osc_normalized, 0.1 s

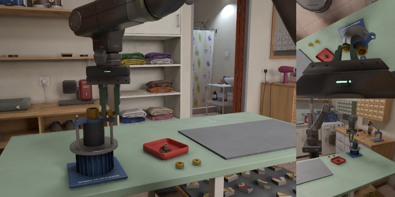R 493 460 182, 0 0 -100, -4 100 0, 23. Camera -165 350 318, 99 1 -16, 1 -100 -1

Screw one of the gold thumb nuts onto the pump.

[0.000, 0.000, -0.003, 0.002, 0.003, -0.111, 0.68]
